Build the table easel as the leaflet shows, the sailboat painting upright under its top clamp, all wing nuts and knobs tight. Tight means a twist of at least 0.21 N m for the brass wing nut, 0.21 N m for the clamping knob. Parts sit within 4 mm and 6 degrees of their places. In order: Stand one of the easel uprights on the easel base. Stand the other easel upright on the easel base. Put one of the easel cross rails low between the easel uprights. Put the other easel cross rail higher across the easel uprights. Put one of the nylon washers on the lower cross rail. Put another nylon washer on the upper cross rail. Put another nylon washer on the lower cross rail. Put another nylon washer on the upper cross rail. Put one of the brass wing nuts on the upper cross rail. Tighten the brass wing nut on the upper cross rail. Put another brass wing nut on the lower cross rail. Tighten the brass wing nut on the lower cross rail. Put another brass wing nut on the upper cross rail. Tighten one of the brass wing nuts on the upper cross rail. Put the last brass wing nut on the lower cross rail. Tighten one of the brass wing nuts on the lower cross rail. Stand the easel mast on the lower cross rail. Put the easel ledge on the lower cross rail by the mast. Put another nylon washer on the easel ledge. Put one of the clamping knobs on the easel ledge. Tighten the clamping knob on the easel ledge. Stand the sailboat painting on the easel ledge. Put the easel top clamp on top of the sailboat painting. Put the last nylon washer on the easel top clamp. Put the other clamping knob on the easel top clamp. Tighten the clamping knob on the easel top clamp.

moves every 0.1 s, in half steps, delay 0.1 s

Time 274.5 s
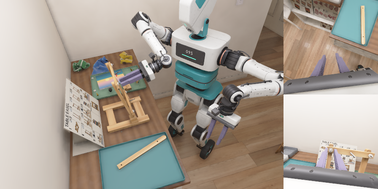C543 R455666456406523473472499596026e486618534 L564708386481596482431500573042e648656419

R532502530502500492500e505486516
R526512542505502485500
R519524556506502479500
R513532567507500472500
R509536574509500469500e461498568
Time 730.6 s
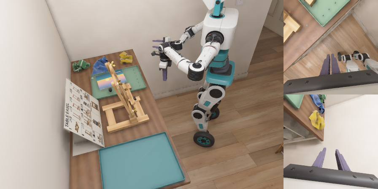C543 R508723655429521567507407537040e591716674 L521733538500600500536500593006e558668470

B500500465
B500500474
R498498499 B500500483
R497498496 L501500498 B500500491
R499500497 B503500501
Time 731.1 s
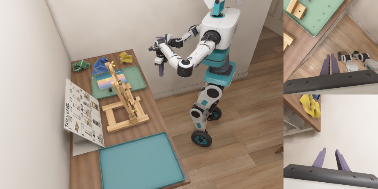C543 R515723667436521574511407536040e601716678 L516733550500600500545500589006e544668480

L501500498 B511500514
R500502500500498500500 B523500528
R496502500 B534501541
L498502499 B543502552
R496500498 B551503561
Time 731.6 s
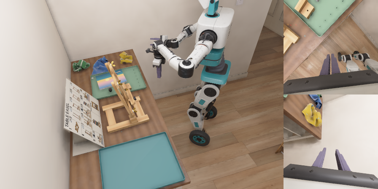C543 R498723661429521567507407537040e587716680 L511733544499600500537500593006e545668477

B557503567
B560504572
B561504574
B560504573
R501500498 B557504569
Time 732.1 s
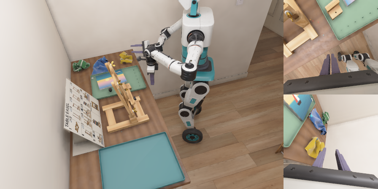C543 R454723634414521546497407538040e536716677 L497733525499600500511500599006e548668470

B552504563
B544503555
B535502544
B526501532
R501498503 B515500518
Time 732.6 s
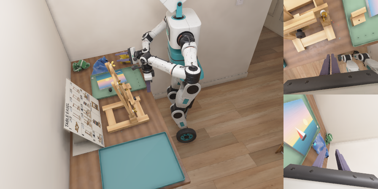C543 R425723606406521527489407536040e494716663 L490733508500600500490500599006e552668465

L499500502
R503498504 B500500501
B501500501
B503500503
B504500504
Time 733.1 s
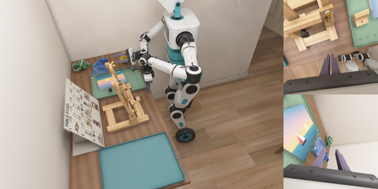C543 R423723603405521525489407536040e488716661 L490733506500600500488500599006e552668464

B505500506
B506500507
B506500508
B507500508
B508500509
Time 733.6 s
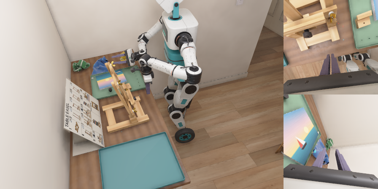C543 R420723599405521522488407536040e485716659 L489733504500600500485500599006e553668463

B508500510
B508500510
B509500511
B510500512
B510500512
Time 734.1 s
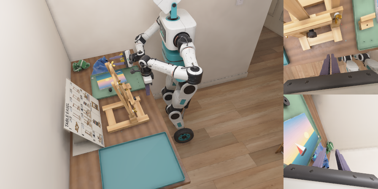C543 R416723593404521519486407535040e478716655 L488733501500600500481500598006e553668463

B510500512
B511500513
B511500513
B511500513
B510500513
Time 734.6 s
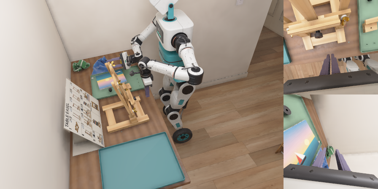C543 R410723585403521514485407534040e470716650 L487733497500600500477500597006e554668462

B510500513
B510500512
B510500512
B510500512
B510500512
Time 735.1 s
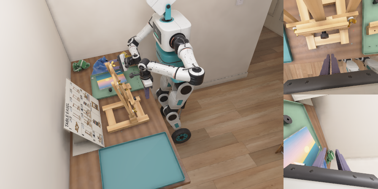C543 R406723577403521509483407534040e462716645 L487733493500600500472500596006e555668461

B509500511
B508500510
B507500509
B507500508
B506500507
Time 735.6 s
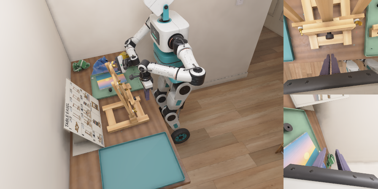C543 R402723571402521505482407533040e456716641 L487733489500600500468500595006e556668460

B506500506
B505500506
B504500505
B502500503
B501500502
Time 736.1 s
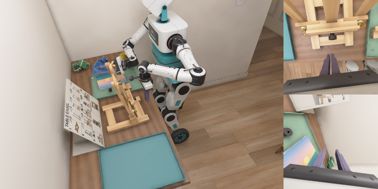C543 R400723567402521503481407533040e452716638 L487733487500600500466500594006e557668460

hold
hold
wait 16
R498502499502498496505
R497504501503496490507
R495506502504494484500
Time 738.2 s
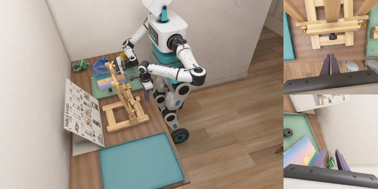C543 R400723567403522503480407532040e451716638 L487733487500600500466500594006e557668460

R495510502506492479512
R493510501506490474500
R490512502507488472506
R492512503507488472500
R493512501508488471506 L499500502500500500503
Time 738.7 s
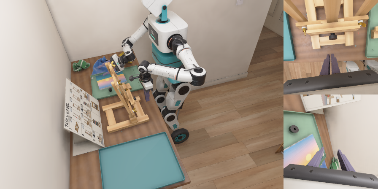C543 R398726567409542497459412524058e449714641 L487733487500600500466500594006e557668460

R495510502508488471500 L501498512
R494510504508488471506 L501496525499500502505
R494512504507488472500 L502494546
R495512502507488472505 L502494562499500502505
R495510502508490471500 L502496575499500502500
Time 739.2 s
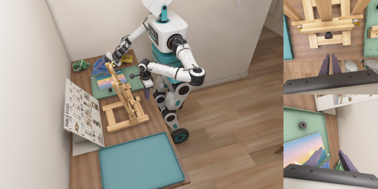C543 R397729568425565492434425511070e447711643 L487732493499600499466500594011e555668460

R495508502508490471506 L501498581500500504505
R495508502508488471500 L497500581
R496508504507488472506 L491500580501502503507
R497510505507488472500 L482500580501502503500
R497510505507488472507 L472502578500500504507e402500517
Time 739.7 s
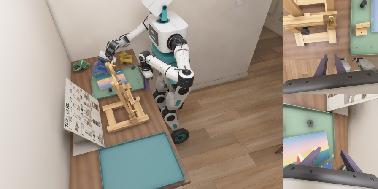C543 R395732568446584491416446498087e444706641 L486732514496600498466500594028e539670459

R500510504508488471500 L465502574500500504500
R501512503508488471507 L461500572500500504508
R503516504507490472500 L461502572500500504500
R505518503507490472507 L461502572500500504507
R504516504507488472500 L464502571500500504500
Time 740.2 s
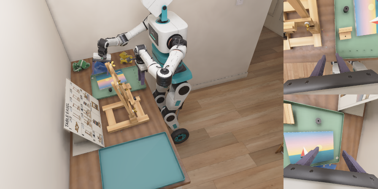C543 R395735569472596493405471484101e442700636 L476732534492600497466500594043e511671467

R504514504507488472508 L464502571500502504508
R504514504507488472500 L464502571500502504500
R506512505507488472506 L464504571500500504507
R506510505508490475500 L462502570500500504500e441494564
R505510503507492477500e505456460 L461502572500500504505
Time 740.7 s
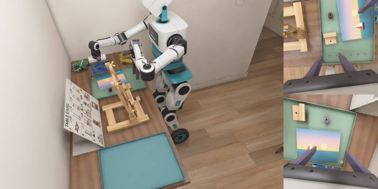C543 R397739571500600499404500472122e441691628 L466733554489599495466501594065e489672483

R504508502505494482500 L461504568500500504500
R501506503503496490500 L463510560500500504504
L466518550
R500502500500498500505 L465520543501502503500
L467524539500502504500
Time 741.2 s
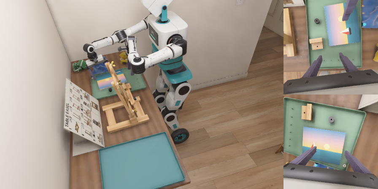C543 R398741571514599504407515467122e442683620 L456735571486599494466501594074e477671500

L468528537500500504505
R499500502500502500497 L470528537
L474524534
R500500500 L478516525501500503500
R501500498500500500507 L487510516
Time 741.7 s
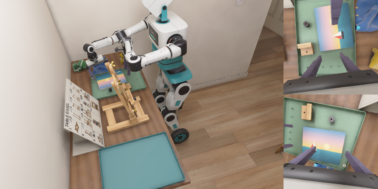C543 R398741572514599504407514467127e442683620 L447742581484599494466501594079e472675511

L494504508
L496500503500502500504
L500500500
hold
hold
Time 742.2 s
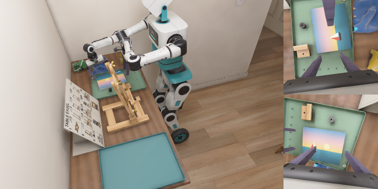C543 R398741571514599504407514467124e442683620 L445743583484598494467500594079e472676513

L500500500500500500497
hold
hold
hold
hold
hold
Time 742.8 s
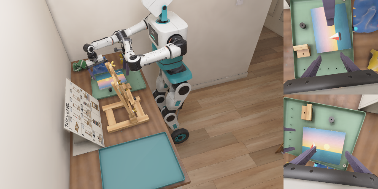C543 R398741571514599504407514467124e442683620 L445743583484598494467500594080e472676513

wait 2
R500502500 L500504500
R500508500 L498508499
R501514503 L500514500
R501518503 L501518498501500498500
R499522502 L501522498
R497524501 L500524500502500496500
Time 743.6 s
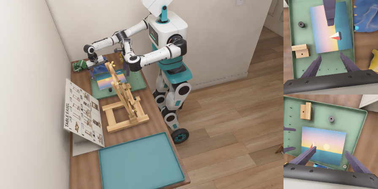C543 R398744572514599504407515467124e442685620 L445746583484599494467500595080e472677513

R498524499 L502524501
R499526497 L503524499501500498500
R502524496 L501522498501500498500
R503522499 L500520500
R501516498 L500514500501500498500
